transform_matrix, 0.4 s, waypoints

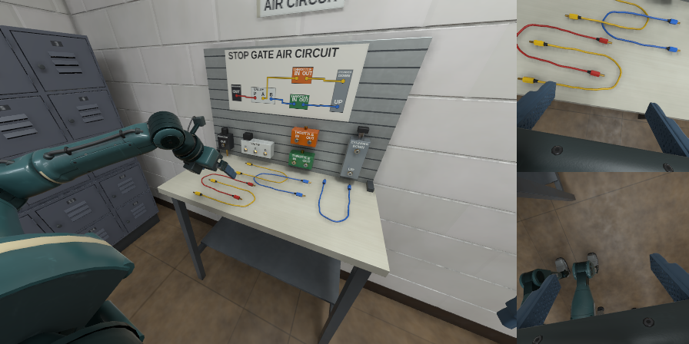R 399 -319 132, 0 0 -100, 0 -100 0, 110. L 458 375 203, 63 1 -78, 1 -100 -1, 110. Base. Head 28 31. Camera 108 41 476, 76 40 -52, 47 -88 0
right matrix: 1.000 -0.001 0.001 0.399 -0.001 -1.000 0.001 -0.319 0.001 -0.001 -1.000 0.132; gripper: 0.110
left matrix: 0.778 0.010 0.628 0.458 0.004 -1.000 0.011 0.375 0.628 -0.006 -0.778 0.203; gripper: 0.110
base: 0.000 0.000 0.000
head: 0.489 0.544

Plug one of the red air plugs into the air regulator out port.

right matrix: 1.000 -0.001 0.000 0.399 -0.001 -1.000 0.000 -0.319 0.000 0.000 -1.000 0.132
left matrix: 0.778 0.009 0.628 0.458 0.004 -1.000 0.010 0.375 0.628 -0.005 -0.778 0.202
base: 0.023 0.026 0.005
